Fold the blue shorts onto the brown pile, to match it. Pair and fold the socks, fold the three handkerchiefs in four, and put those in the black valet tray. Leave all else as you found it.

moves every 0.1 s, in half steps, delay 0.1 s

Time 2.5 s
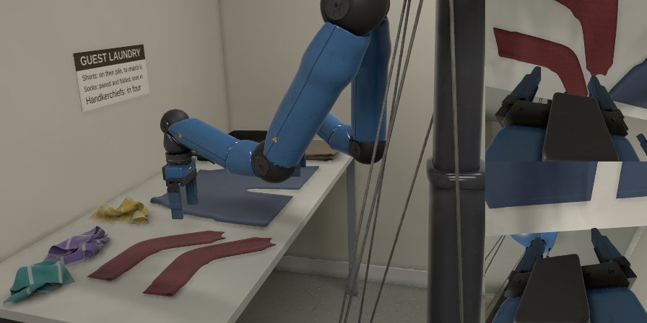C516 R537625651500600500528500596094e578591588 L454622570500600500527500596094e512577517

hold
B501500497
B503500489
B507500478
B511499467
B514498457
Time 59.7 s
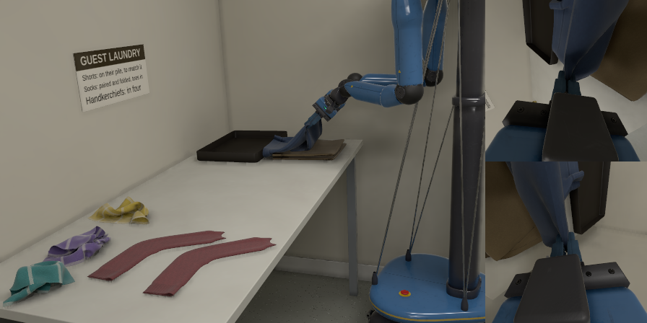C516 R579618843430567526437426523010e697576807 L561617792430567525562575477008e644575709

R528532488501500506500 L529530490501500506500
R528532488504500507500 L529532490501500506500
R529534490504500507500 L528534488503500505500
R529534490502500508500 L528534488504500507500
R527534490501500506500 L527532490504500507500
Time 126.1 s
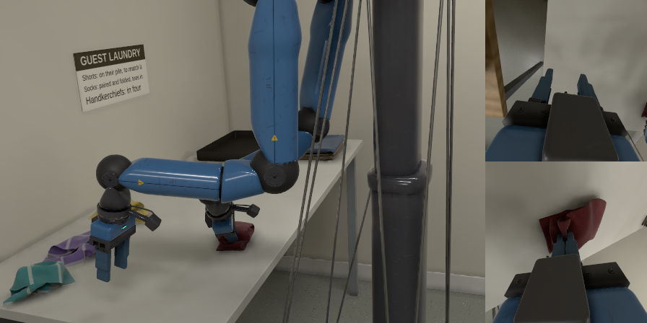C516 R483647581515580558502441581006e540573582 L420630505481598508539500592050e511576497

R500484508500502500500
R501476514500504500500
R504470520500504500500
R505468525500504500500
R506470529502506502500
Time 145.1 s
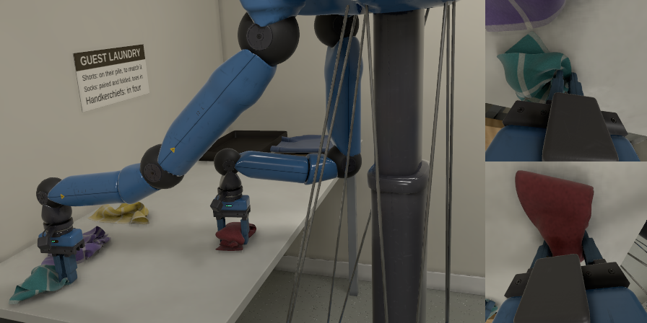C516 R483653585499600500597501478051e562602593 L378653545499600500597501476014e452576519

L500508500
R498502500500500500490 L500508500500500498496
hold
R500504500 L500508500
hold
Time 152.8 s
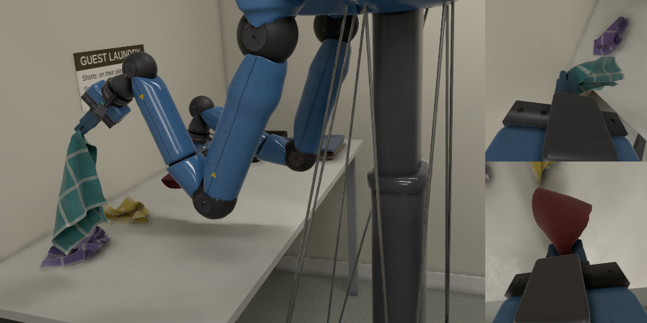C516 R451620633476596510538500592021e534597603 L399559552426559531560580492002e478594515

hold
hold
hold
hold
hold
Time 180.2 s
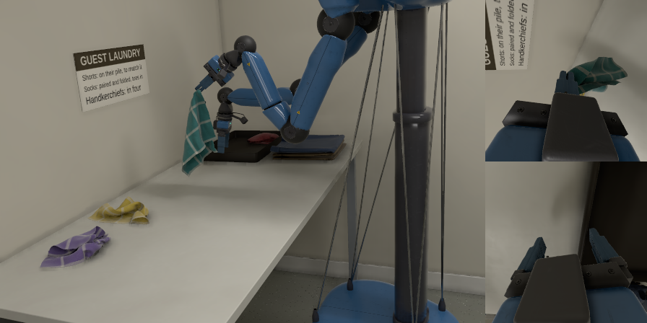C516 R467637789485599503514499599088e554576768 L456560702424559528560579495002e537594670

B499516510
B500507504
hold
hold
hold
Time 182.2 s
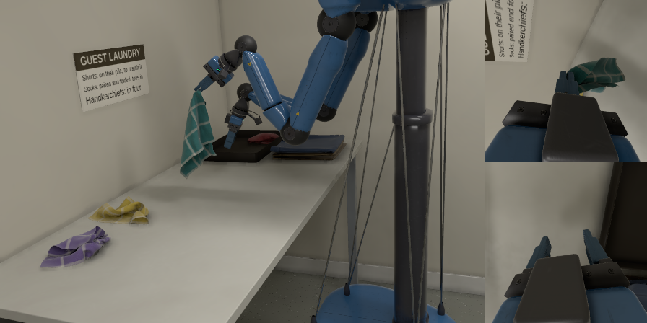C516 R478626771459591507513498599065e577595751 L457559700423559525560580497002e537593664

R562468465505500536500 L513500534
R562472463505500536495 L514498536
R559474457503496536500 L514498536
R555474450501492536496 L512500536
R549476443501492536500 L512500536
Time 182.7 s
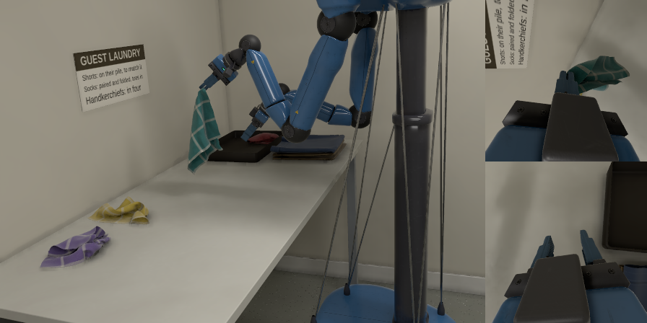C516 R495617760431572511513498599054e610602745 L460559710423559525560580497002e538593669

R546478435501492536495 L510500537
R542480428502490538500 L510500537
R538482425502490538497 L509498535
R534486426501492535500 L509500533
R528490427500492531500 L506500531
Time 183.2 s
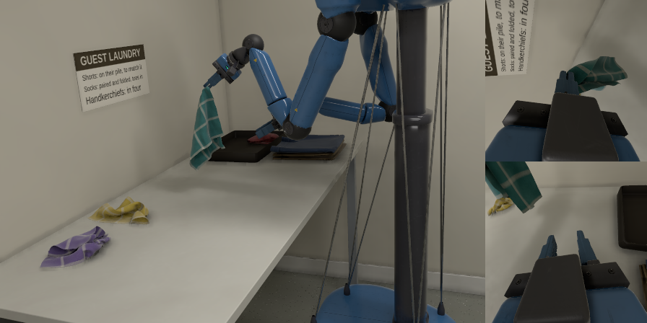C516 R507612745412547506507500600042e639597748 L463559719423559525560580497002e539591675

R522492438501492526500 L505500525
R515496456500492518500 L504500518
R507498476500496510500
R502500491501498504503 L500498502
hold
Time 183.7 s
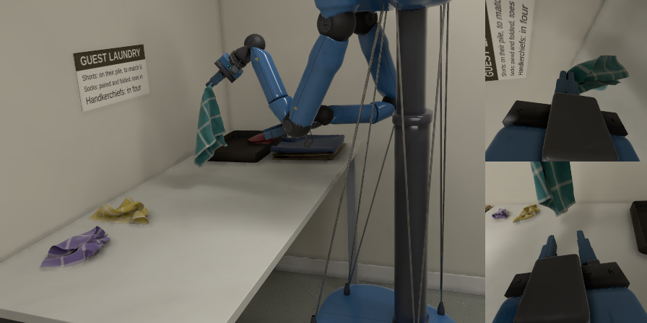C516 R513610729403525501501500600042e644594758 L464559726423559525560580497002e540591678

L500500500
R500500500500500500495
hold
hold
R500498500
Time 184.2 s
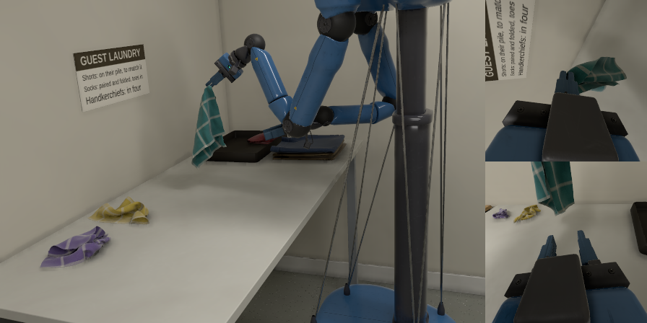C516 R513610729403524500500500600044e644594758 L464559726423559525560580497002e540590678

hold
hold
hold
hold
hold
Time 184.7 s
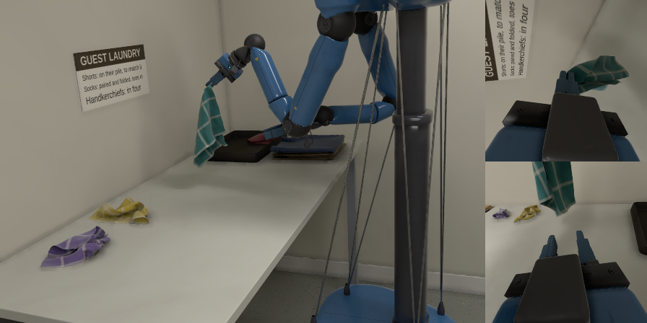C516 R513610729403524500500500600040e644594758 L464559726423559525560580497002e540590678

hold
hold
hold
hold
hold
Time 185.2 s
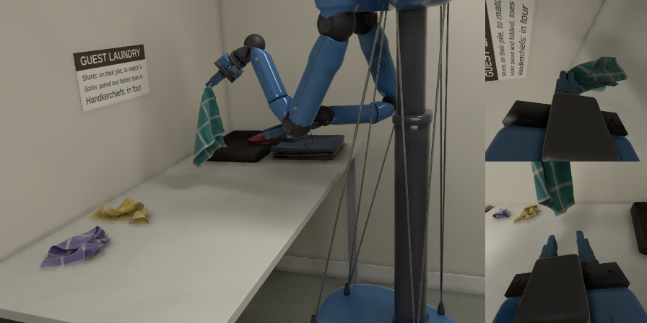C516 R513610729403524500500500600040e644594758 L464559726423559525560580497002e540590678

hold
hold
hold
hold
hold
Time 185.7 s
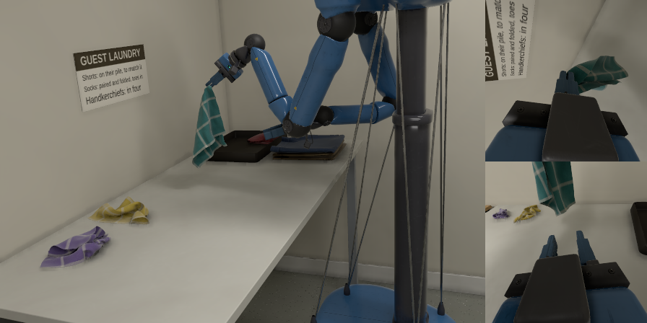C516 R513610729403524500500500600040e644594758 L464559726423559525560580497002e540590678

hold
hold
hold
hold
hold
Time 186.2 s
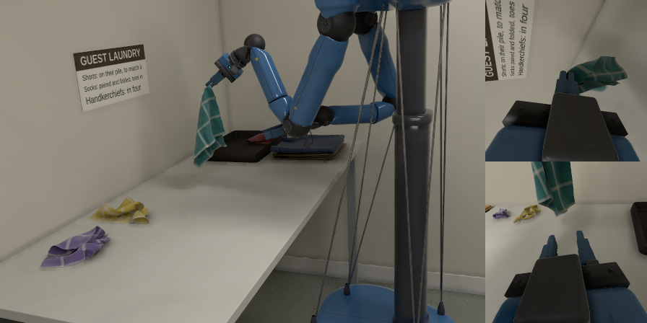C516 R513610729403524500500500600040e644594758 L464559726423559525560580497002e540590678

hold
R501502504500496498500 L500500500500506500500
R500504510500492498500 L500500500500512500500
R501504514500488500500 L500500500500514500500
R501502514500488500500 L500500500500514500500
R501502514500490500500 L502500500500514500500
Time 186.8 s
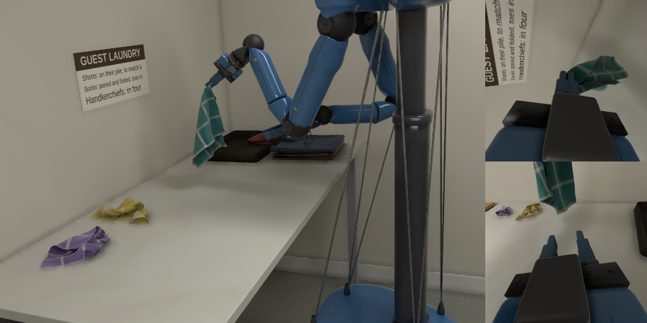C516 R513611731403525494494500600040e647594754 L464560726426559531560580492002e539591676

R499502515500490500500 L500502500500514500500
R497504517500488500500 L500502500500514500500
R497502515500488500500 L500502502500514500500
R497500515500488500500 L500502502500514500500
R497500515500486500500 L500500500500516500500
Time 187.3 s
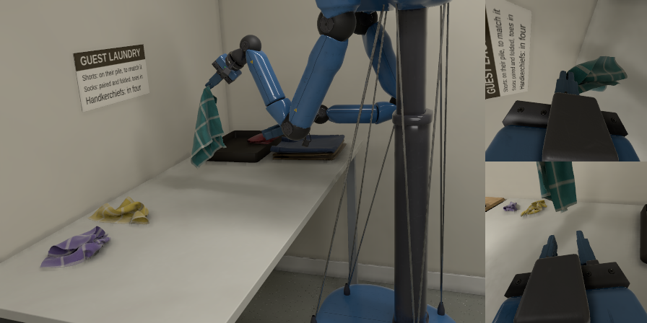C516 R512611735404525485484500599040e648594745 L464560726430559540559579484002e538592673

R495502517500482500500 L500502500500522500500
R490504520500476502500 L500504502502530500500
R488504521500474502500 L498504502502532500500
R486502521500474500500 L498504502500532500500
R484504520500474500500 L498504502500532502500
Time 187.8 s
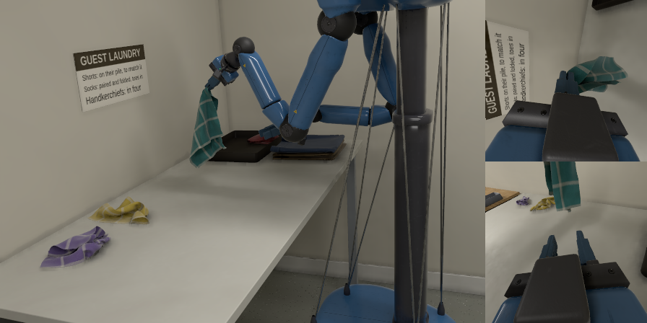C516 R511612740408525469468500595040e640596735 L465561727440559554554579473002e536592668

R481506518500474500500 L500504502500532500500
R480506514500474500500 L500504502500532500500
R478506513498474500500 L501504504500532500500
R476506511498474500500 L500504502500532500500
R474506512500474500500 L500504502500532500500
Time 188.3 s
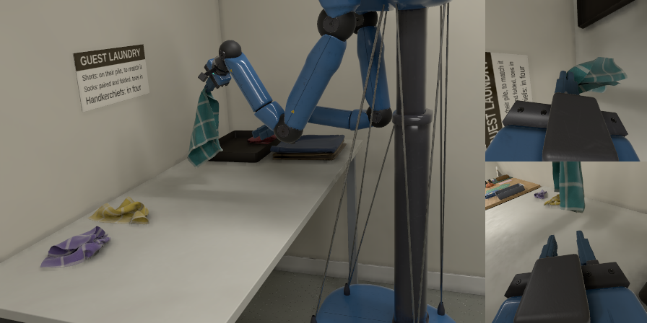C516 R505614745420524445444501583040e622601738 L464562727461559571542580456002e531591664

R471508510500474500500 L500504502500532500500
R471508510498476500500 L500504502500532500500
R469506510498476500500 L500504502500532500500
R467506509500474500500 L501506504500532500500
R465506507500474500500 L501504504500532500500
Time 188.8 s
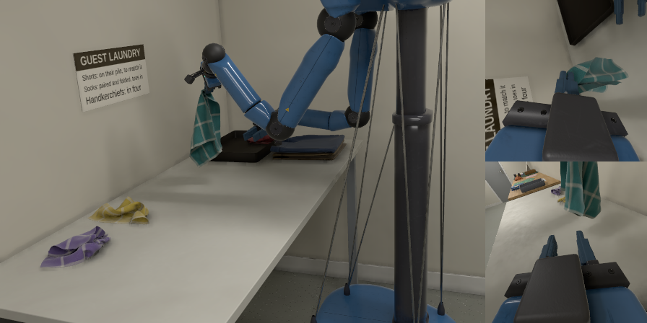C516 R497616748435522427425501566040e603601749 L464564728485559579527580446002e524588662

R462508506500474500500 L500504502500532500500
R462508506500476502500 L500504502500530500500
R464506503498478502500 L500506502500528500500
R472504502500482500500 L502504502500522500500
R482502500500488500500 L502500502500516500500
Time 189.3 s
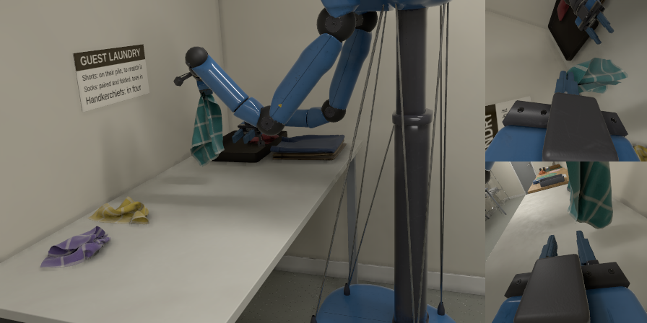C516 R487618750455520413411500546040e583596761 L464565729509559580510580440002e517583663

R492500500500494500500 L502500500
hold
hold
hold
hold
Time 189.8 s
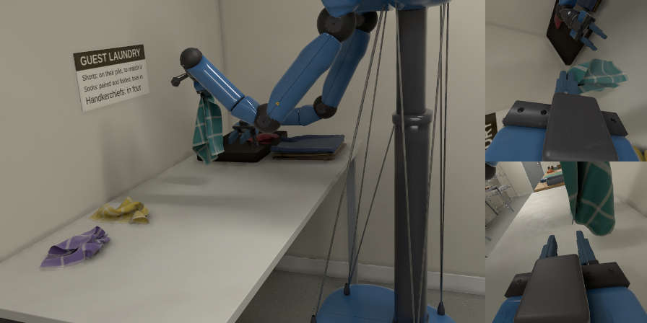C516 R484618750460520411409500541040e577593764 L465566729514559579505580440002e515581663

hold
hold
hold
hold
hold
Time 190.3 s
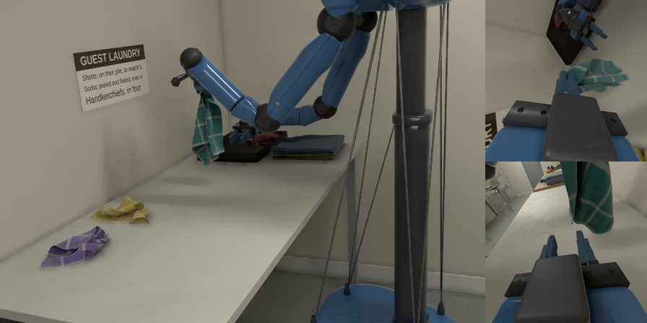C516 R484618750460521411409500541040e577593764 L464566729514559579505580440002e515581663

hold
hold
hold
R491502496500498500500
R481506488500496500500
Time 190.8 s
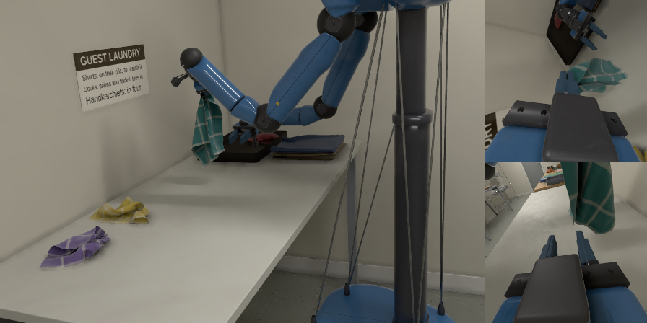C516 R484618750460521411409500541040e577593764 L464566729514559579505580440002e515581663

R471508479500494500500
R464510473502492500500
R466512466502492500500
R473510459500492500500
R479510455500494500500
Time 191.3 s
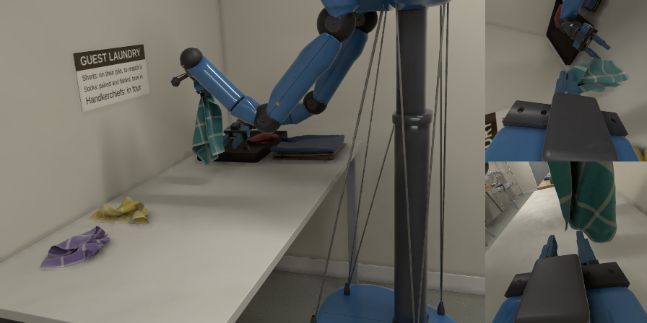C516 R476621742466521408406500535040e567588765 L464566729514559579505580440002e515581663

R483508457502496500500
R489504466
R493502477500498500500
R498502488
R499500496
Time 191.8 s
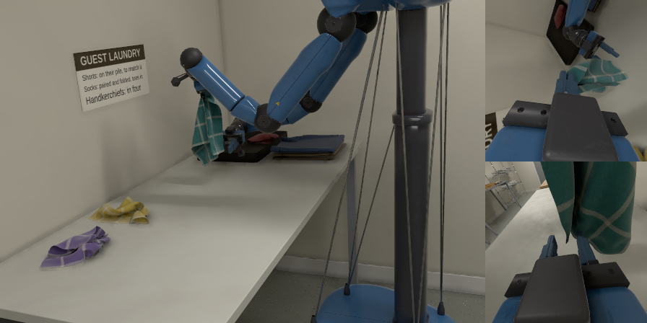C516 R472623733469521407405500531040e562586762 L465566729514559580505580440002e515581663

hold
R502500500500500500480
hold
hold
hold
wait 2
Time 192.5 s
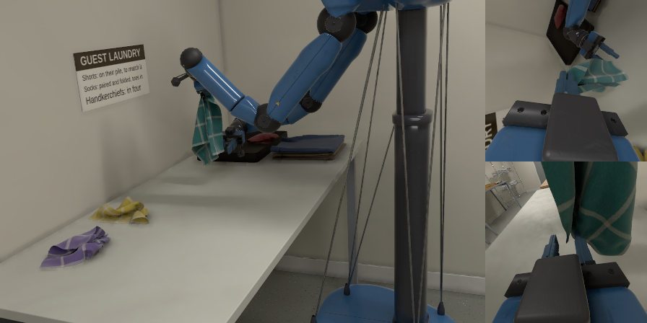C516 R472623733469521407405500531026e562586762 L464566729514559579505580440002e515581663

R500498500500500500480
hold
hold
R500500500
hold
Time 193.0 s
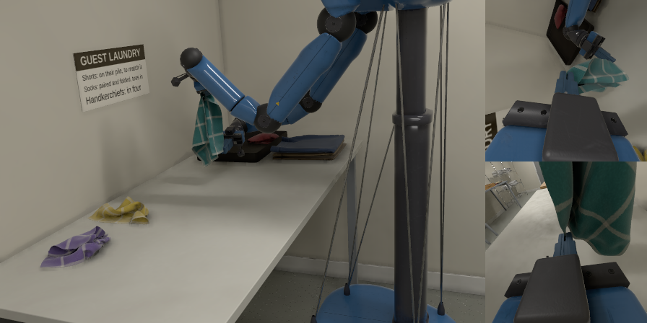C516 R472623733469521407405500531001e562586762 L464566729514559579505580440002e515581663

hold
hold
hold
hold
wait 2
R505494505504502501500 L503498493500498498500
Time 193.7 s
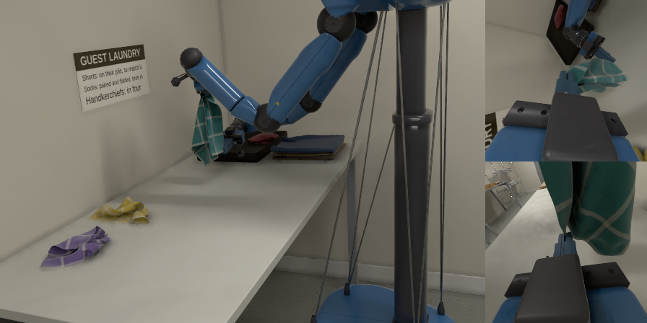C516 R472623733469521407405500531001e562586762 L464566729514559579505580440002e515581663

R512488510511504502500 L504496489500494498500
R520480516517506503500 L507494482500488498500
R525472521523508503500 L509492476497484496500
R529468523526510505500 L510494471497482495500
R529466523528510506500 L510496471499480494500
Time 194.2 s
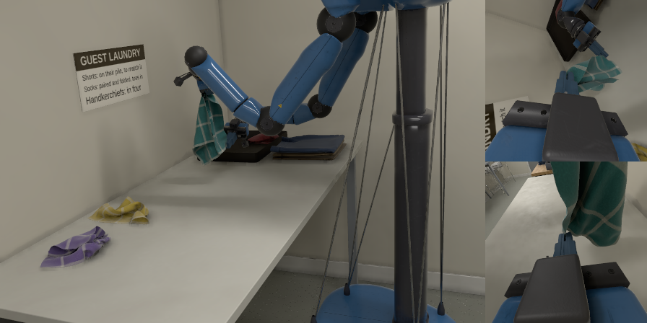C516 R476619736465532412407494535001e571591760 L466565725509559580512579440002e517583661

R529466523527510505500 L511500473499478494500
R527464523527510505500 L511500473499480494500
R527464521527512505500 L513502475499480494500
R527466521529512504500 L513504475499480496500
R526466519530510506500 L514506477499480496500
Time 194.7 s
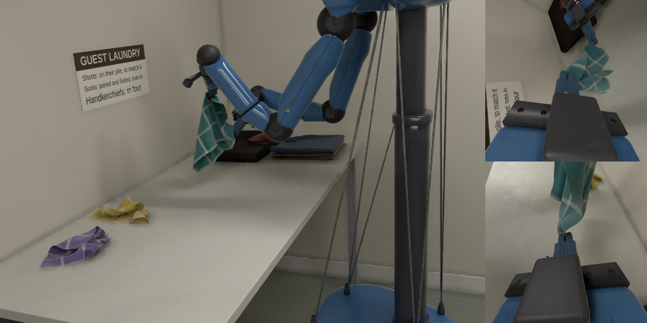C516 R484609743454552428412479542001e583597756 L469564718496560580529577443002e523588657

R526466517528510506500 L514510477497480495500
R526468517527510505500 L514512479497480495500
R524470516529510504500 L514514481499480494500
R523470514529510504500 L514516481499478494500
R523472514527510505500 L514518481499478494500
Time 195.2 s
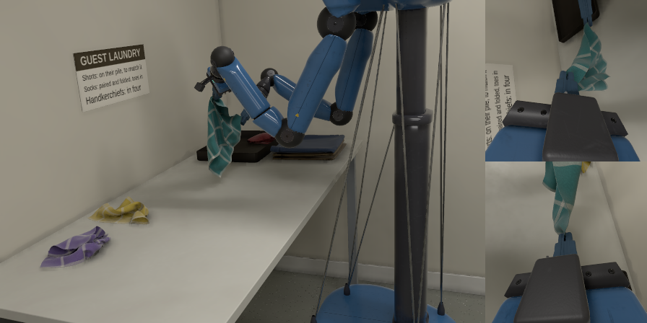C516 R492600748444568453418461542001e590599753 L473568711482562576544574450002e531593655

R523472514527510505500 L517522482499480494500
R523472512529510504500 L517524484497480495500
R521472512529512504500 L517524484497480495500
R521474512529512504500 L517526484499480494500
R522474510529510504500 L518530488499480494500
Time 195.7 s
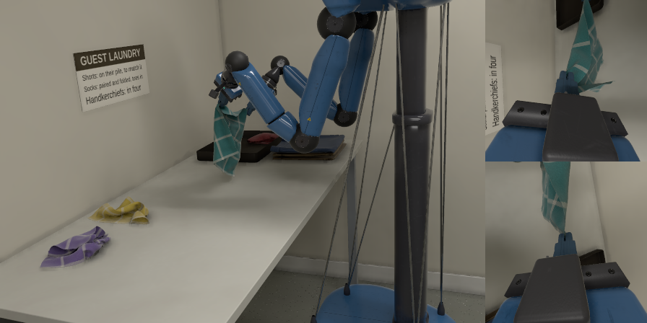C516 R498592752437575479424447538001e593600750 L477574706471565570558571459002e542597652

R522474506527510505500 L518532490499478494500
R518474507526510505500 L518530490499480496500
R515476505526510505500 L516528490499482496500
R513482503519508504500 L513522493499486496500
R509488502513504501500 L509516496498492498500
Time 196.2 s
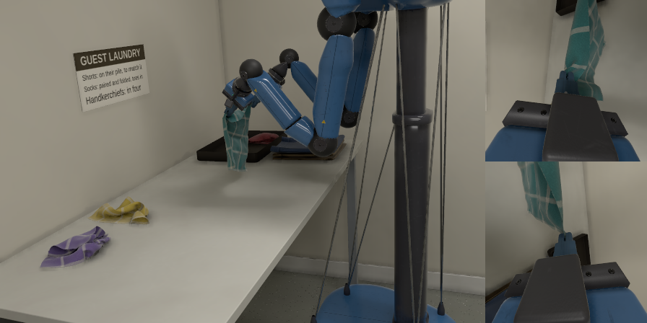C516 R503585754433574505430435530001e596601746 L482582704461567564567567470002e556601649

R504494501506502501500 L506508499498496498500
hold
hold
hold
hold
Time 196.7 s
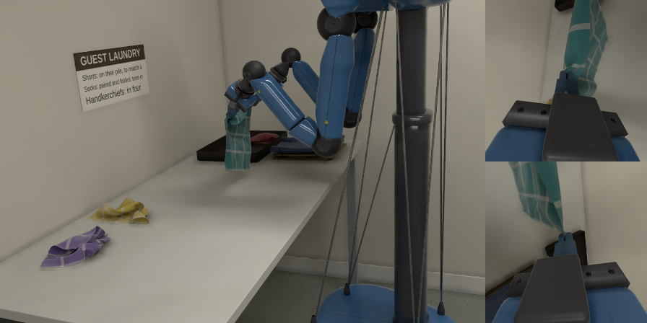C516 R504584754432573509431433528001e597601746 L483584703460568562569566471002e559601649

hold
hold
hold
hold
hold
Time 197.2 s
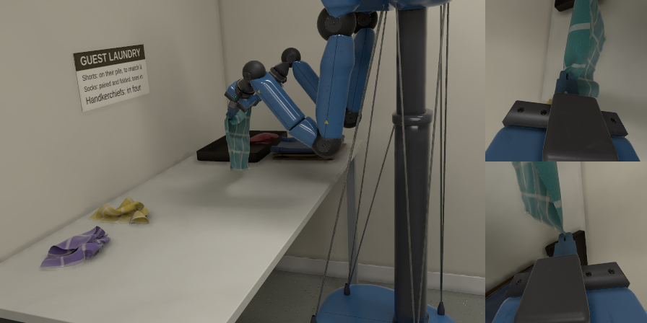C516 R504584754432573509431433528001e597601746 L483584703460568562569566471002e559601649

hold
hold
hold
hold
hold
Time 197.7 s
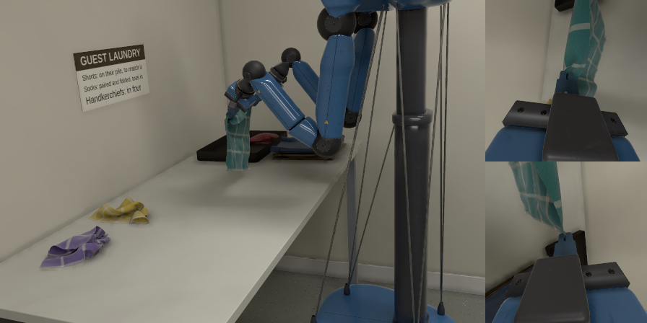C516 R504584754432573509431433528001e597601746 L483584703460568562569566471002e559601649

hold
hold
hold
hold
hold
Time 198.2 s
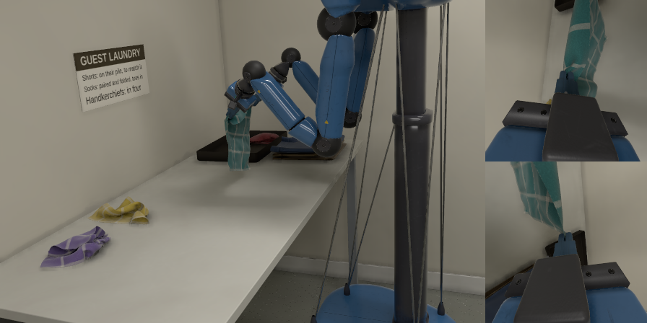C516 R504584754432573509431433528001e597601746 L483584703460568562569566471002e559601649

hold
hold
hold
hold
hold
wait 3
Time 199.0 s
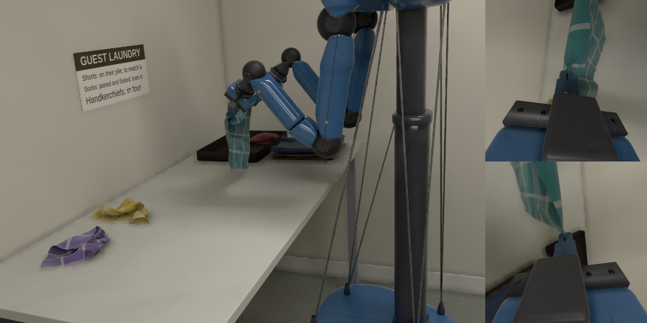C516 R504584754432573509431433528001e597601746 L483584703460568562569566471002e559601649

hold
hold
hold
hold
R496492501502500500500 L497504505505500495500
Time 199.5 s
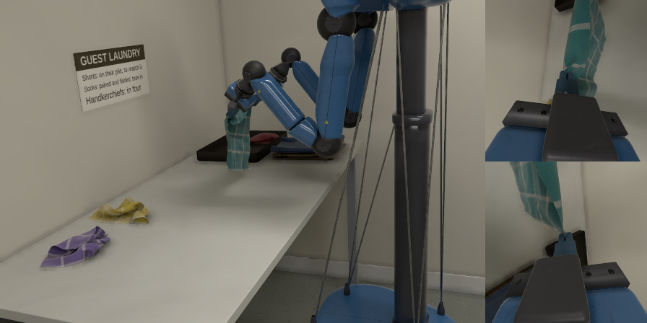C516 R504584754432573509431433528001e597601746 L483584703460568562569566471002e559601649

R493482504502502502500 L494508509508502490500
R487474505505502503500 L491512516511506483500
R483466506505502503500 L488516523514508477500
R481462506505504503500 L485520528515508474500
R477460507505504505500 L486522530517508472500
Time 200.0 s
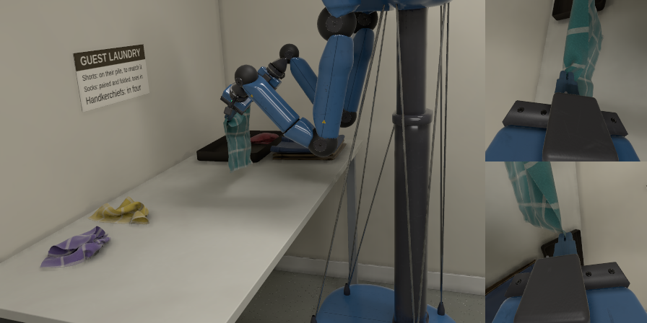C516 R501578755431572512433431527001e591600746 L481587707471567569576560474002e555601649

R477462507505504505500 L488522531518510470500
R478464504507504505500 L488522531518510470500
R478468502507504505500 L488522533517508472500
R478470502505504505500 L489524535517508472500
R476472501505504505500 L489526537519510472500
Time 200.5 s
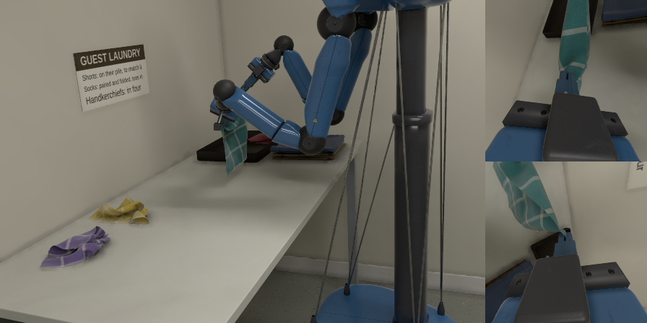C516 R495569757429568518437427526001e579596745 L477593716495559581588541475002e547599651

R476476501505504505500 L489528537519510472500
R476478501507504505500 L489528537517508472500
R475480499507504507500 L489530537517508472500
R475484497505504505500 L492532538517508472500
R474486495505504505500 L492532540517508472500
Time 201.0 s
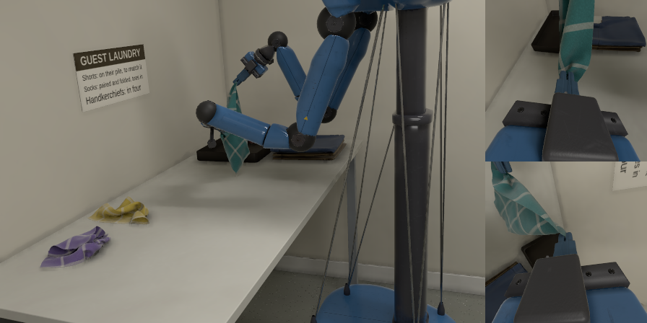C516 R488562757427563525441423524001e572593744 L474601726517542589594520472002e539596654

R476490495505504505500 L492532538515508474500
R478490494505504505500 L493528536514508477500
R483492495505502503500 L496520529510506481500
R489496496 L498514519507504486523
R495498497500500502500 L500508508
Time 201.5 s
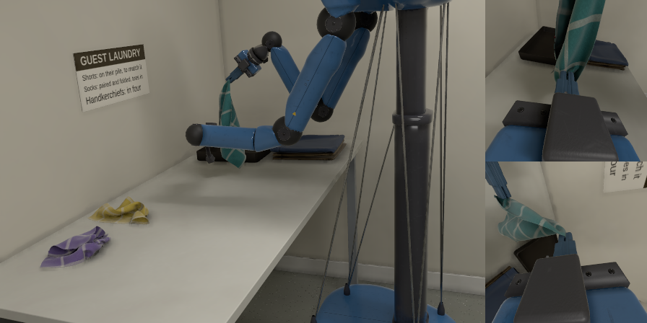C516 R482559756426560530445420523001e569592741 L472609736532524592594504467002e529591658

hold
hold
hold
hold
L500500500500500500519
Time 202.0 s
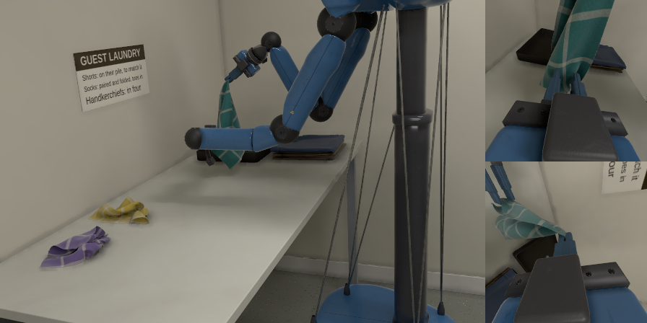C516 R481559755425559530446419522001e569591741 L472610738534521592594501466024e528591659

hold
L500498500
hold
L500500498
L496504489
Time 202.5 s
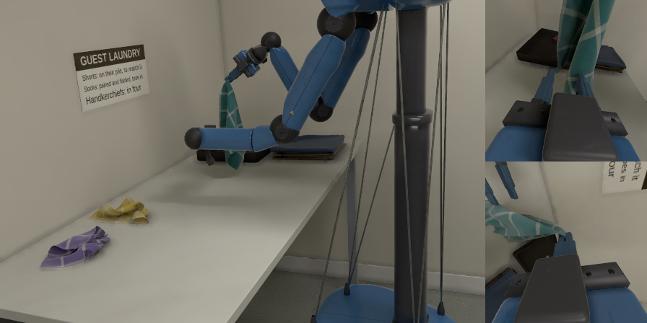C516 R481559755425559530446419522001e569591741 L472610738534521592594501466044e528591659

L489508478
R500500500 L482512461
L477516450
L474518444
L475516446
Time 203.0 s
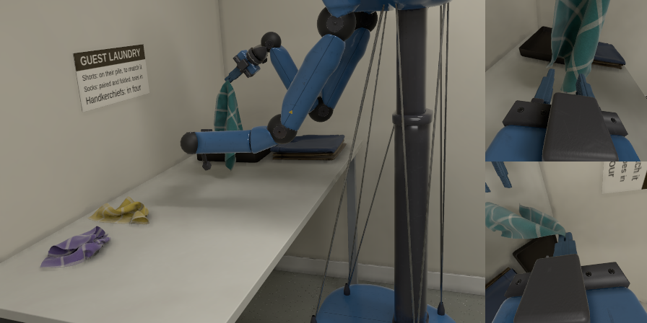C516 R481559755425559530446419522001e569592741 L468613730534521592594501466044e525590656

L481512459
L488510472
L493504485
hold
L502500500
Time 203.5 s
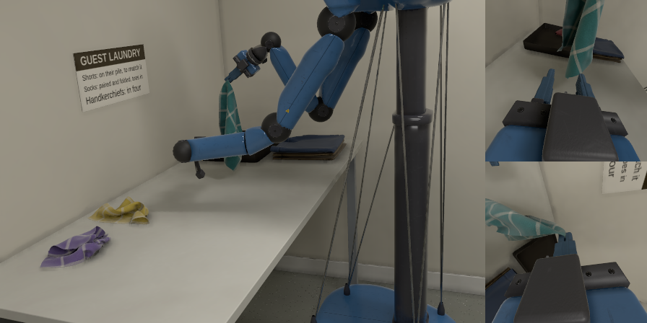C516 R481559755425559530446419522001e569592741 L464616719534520592594501466044e521587653

hold
hold
hold
hold
hold
